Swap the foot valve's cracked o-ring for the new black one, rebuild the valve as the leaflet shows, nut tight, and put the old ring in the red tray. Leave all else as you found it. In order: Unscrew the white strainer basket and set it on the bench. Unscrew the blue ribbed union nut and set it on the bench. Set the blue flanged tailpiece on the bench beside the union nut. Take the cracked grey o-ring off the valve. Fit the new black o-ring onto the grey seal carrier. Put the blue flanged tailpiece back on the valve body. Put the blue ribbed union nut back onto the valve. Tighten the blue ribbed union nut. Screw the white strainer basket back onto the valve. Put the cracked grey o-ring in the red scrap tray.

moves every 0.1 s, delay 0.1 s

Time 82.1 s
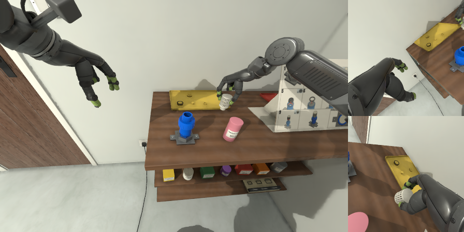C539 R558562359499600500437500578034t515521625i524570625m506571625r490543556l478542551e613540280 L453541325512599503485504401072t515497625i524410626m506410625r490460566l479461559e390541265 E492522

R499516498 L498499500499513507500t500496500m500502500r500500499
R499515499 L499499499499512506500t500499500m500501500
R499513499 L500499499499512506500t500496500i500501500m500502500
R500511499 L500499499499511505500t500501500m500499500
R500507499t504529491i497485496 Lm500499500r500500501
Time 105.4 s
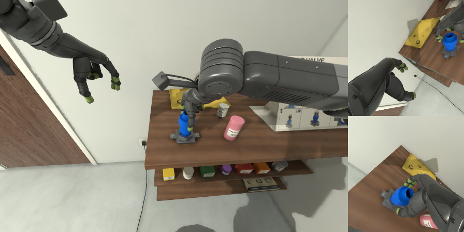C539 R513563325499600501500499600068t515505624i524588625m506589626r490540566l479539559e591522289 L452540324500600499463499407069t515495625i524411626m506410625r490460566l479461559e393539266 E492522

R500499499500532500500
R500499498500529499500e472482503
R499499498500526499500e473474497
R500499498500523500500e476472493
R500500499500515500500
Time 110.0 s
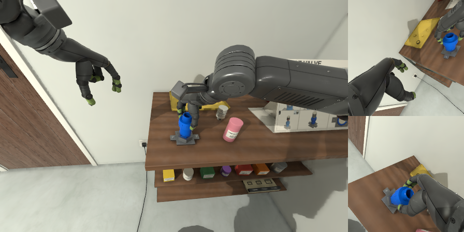C539 R513564326499600501449499586050t514515624i524580626m506580626r489543556l478542551e601526285 L452542325500600499463499407069t515495625i524411626m506410625r490460566l479461559e392540266 E492522

R500499499500480500500
R500499499500480500500e506508499
R500500499500480500500
R500500498499480500500
R501500498499480500500
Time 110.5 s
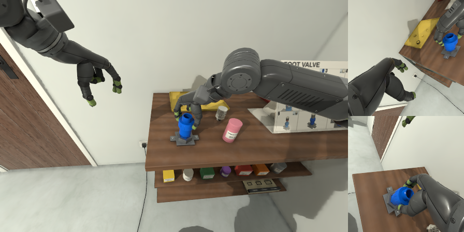C538 R513565327499600501423499564050t514515624i524580626m506580626r489543556l478542551e604531285 L452543325500600499463499407069t515495625i524411626m506410625r490460566l479461559e392541267 E492522

R500499499500480500500
R500499499500480500500t502520496i499489498
R500499499500480500500
R501499499500480500500
R501499498500480500500
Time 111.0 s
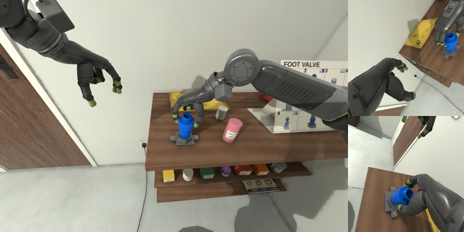C538 R514565327499600500406499534050t514514624i524579625m506579626r489543556l478542551e604536287 L452543325500600499463499407069t515495625i524411626m506410625r490460566l479461559e392541267 E492522

R500499498500480500500e494505507
R500499498500480500500 Le501502502
R501499499500481500500e491506508
R501499498500481500500t503521497m500490498
R501500498500481500500
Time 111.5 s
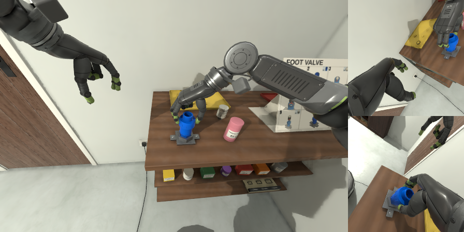C539 R514564327498600500400498500050t514514624i524579625m506579625r489543556l478542551e601538290 L452541324500600499462499407069t515495625i524411626m506410625r490460566l479461559e392540266 E492522

R500499499500481499500
R500499498500481499500
R500499498500482500500
R500499498500482500500
R500499498500483500500e485500507
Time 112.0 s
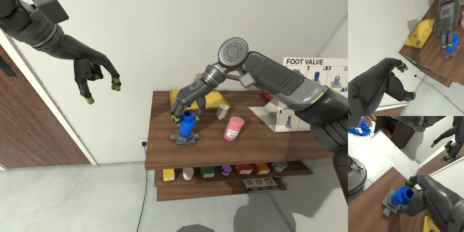C539 R514563327499600499405499469050t515514624i524579625m506579625r489543556l478542551e594540293 L452541324500600499463499407069t515495625i524411626m506410625r490460566l479461559e392540266 E492522

R500499499500483500500
R500499499500483500500
R500499499500484500500
R500499499500485499500
R500499499500485500500
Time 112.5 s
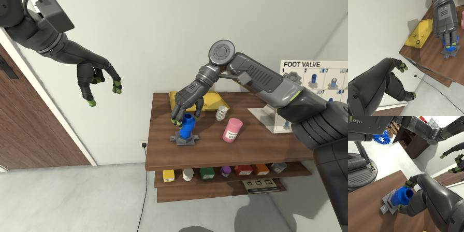C539 R514565328499600499418499443050t515514624i524579625m506579625r489543556l478542551e587542298 L452543325500600499463499407069t515495625i524411626m506410625r490460566l479461559e392541266 E492522

R500499499500486500500
R500499499500486500500t500521497m501490498
R500499499500487500500
R500499499500487500500
R500499499500488500500
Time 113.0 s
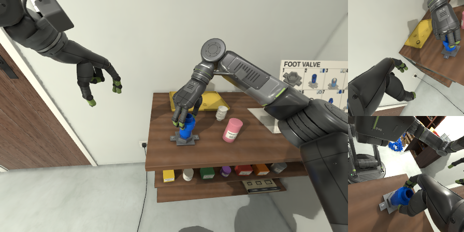C539 R514565328499600499434499425050t515514624i524579625m506579625r489543556l478542551e581542300 L452543325500600499463499407069t515495625i524411626m506410625r490460566l479461559e392541266 E492522

R500498499500490500500e489496503
R500498499500494500500
hold
hold
hold
Rt501516497i499492499m500493498
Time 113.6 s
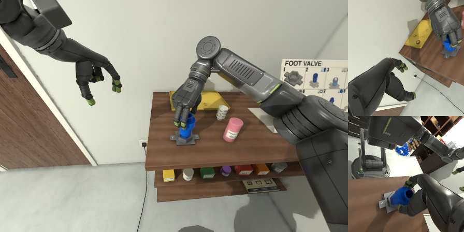C539 R514564328500600499441499419052t515512624i524580625m506580626r489543556l478542551e578540300 L452542325500600499463499407069t515495625i524411626m506410625r490460566l479461559e392540266 E492522

Rt500506500i500497500m500497500
Rt500499500i500501500m500501500
Rt500499500i500501500m500501500
Rt500499500i500502500m500502500
Rt500498500i500503500m500503500
Rt500495500i500506500m500506500r500499501l500499501
Rt500494500i500506500m500506500r500500503l501498503
Rt500496500r500499504l501498505
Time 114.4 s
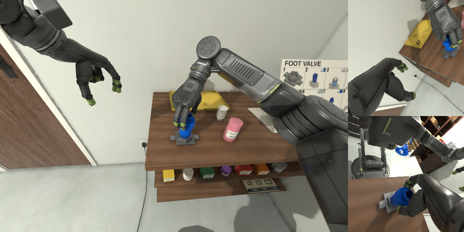C539 R514564328500600499441499419063t515508624i524586625m506586626r490542557l478541552e578540300 L452542325500600499463499407069t515495625i524411626m506410625r490460566l479461559e392540266 E492522

Rr501497504l500499503
Rr500498506l500500502
Rl500500502
hold
Rr500500502
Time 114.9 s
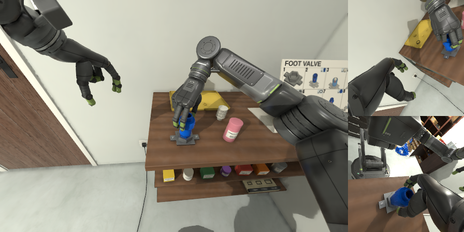C539 R514564328500600499441499419067t515506624i524587625m506587626r490540565l478539557e578540300 L452542325500600499463499407069t515495625i524411626m506410625r490460566l479461559e392540266 E492522

Rl500500502
hold
R501499499500505500500
R501499498500514500500l501500501
R501500498500523500500
R500500499500528500500
R500499499500532500500e527498489
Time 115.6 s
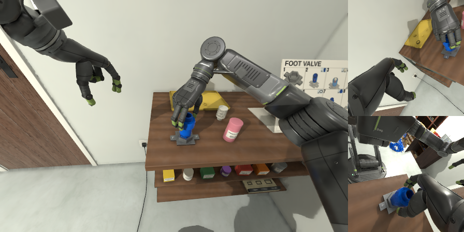C539 R514564328500600499425499434067t515506624i524587625m506587626r490540566l479539559e585541298 L452542325500600499463499407069t515495625i524411626m506410625r490460566l479461559e392540266 E492522

R500498499500535500500
R500498498500536501500
R500499498501538501500
R500500499501540500500e525490483
R500499499500542500500
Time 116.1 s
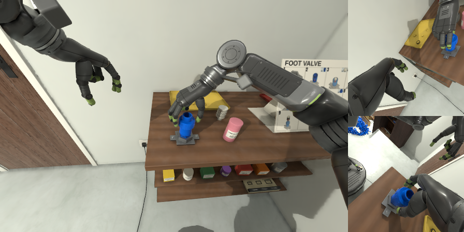C539 R514564327500600500400499491067t515506624i524587625m506587626r490540566l479539559e599538290 L452542325500600499463499407069t515495625i524411626m506410625r490460566l479461559e392540266 E492522

R500498499500542501500
R500498499500542501500e511482487
R500499499500543500500
R500499499500544500500
R500498499500543500500
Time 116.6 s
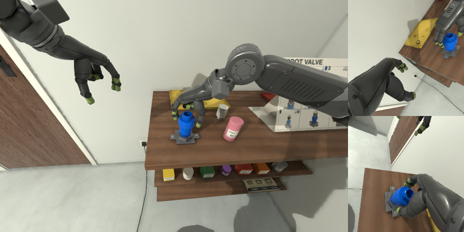C539 R514563326499600500421500561067t515506624i524587625m506587626r490540566l479539559e604528284 L452541324500600499463499407069t515495625i524411626m506410625r490460566l479461559e392540266 E492522

R500498498500543500500
R499499498500542500500e478475503
R499499499500542500500
R500498500500540500500
R500498499500538500500
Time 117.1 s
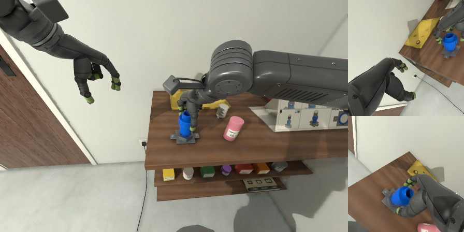C539 R513563326499600500481499598067t515506624i524587625m506587626r490540566l479539559e594517285 L452541324500600499463499407069t515495625i524411626m506410625r490460566l479461559e392540266 E492522

R500498499500535500500e468483507
R500499499500534500500
R500499499500531499500
R501501498500528499500
R501500499500521500500
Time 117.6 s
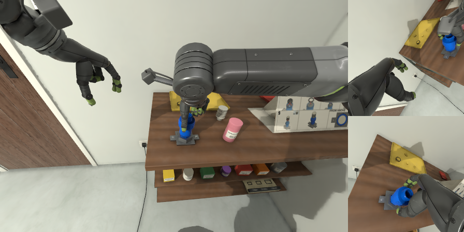C539 R512564327500600501539499592067t515506624i524587625m506587626r490540566l479539559e579512289 L452542325500600499463499407069t515495625i524411626m506410625r490460566l479461559e392541267 E492522

R501499499500511500500
hold
hold
hold
Rt500503500i499497500m500497500
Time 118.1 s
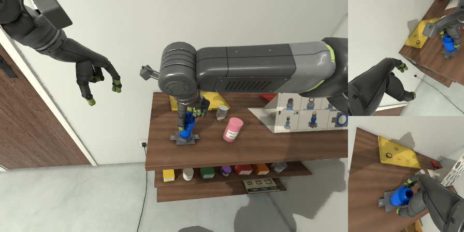C539 R512564326500600501552499586066t515506624i524587625m506587626r490540566l479539559e577511289 L452542325500600499463499407069t515495625i524411626m506410625r490460566l479461559e392540267 E492522

Rt500505500i499495500m500495500
hold
Rt500505500i500495500m500495500
Rt500504500i500495500m500495500
Rt500504500i500495500m500494499
Rt500499500i500501500m500498499
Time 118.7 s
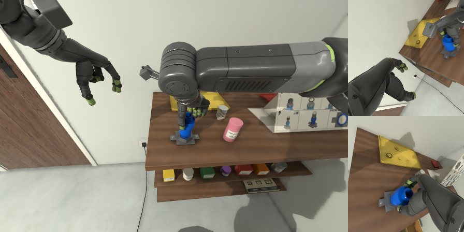C539 R512564326500600501551499586053t515512624i523580625m506580626r490540566l479539559e577511289 L452542325500600499463499407069t515495625i524411626m506410625r490460566l479461559e392540267 E492522

Rt501507500i500497500m500497499
Rt501515498i500494499m500494498r500500497l500500498
Rt501522497i499490499m500491498
Rt501520497i499490499m500490498r500500497l501500497
Rt501521497i499488499m500488498r500500497
Rl501501498
Rm500489498r500500497l500500498
Rr500500497l500500498
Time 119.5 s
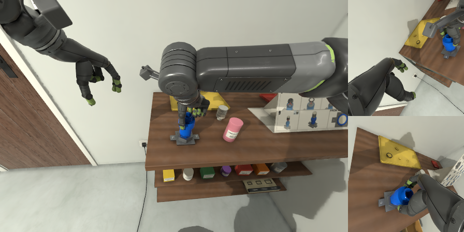C539 R512564326500600501552499586050t515514625i524579626m506578625r490540561l479540555e577511289 L452542325500600499463499407069t515495625i524411626m506410625r490460566l479461559e392540266 E492522

hold
R500499498500498500500t501521496r500501497l500501498
R500499499500493500500e504499498
R500499499500489500500
R500499499500488500500r500501499l500501499
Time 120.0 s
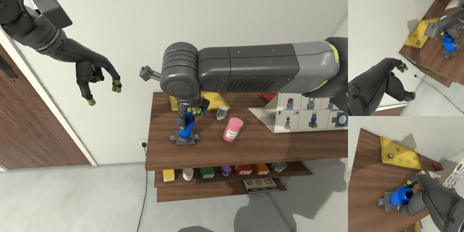C539 R512564326500600501545499590050t515514624i524579626m506579625r490541557l479541552e579511288 L452542325500600499463499407069t515495625i524411626m506410625r490460566l479461559e392540266 E492522

R500499499500487500500
R500499499500486501500
R500499499500486501500r500501499l500501499
R501499498500485500500
R500499498500484500500
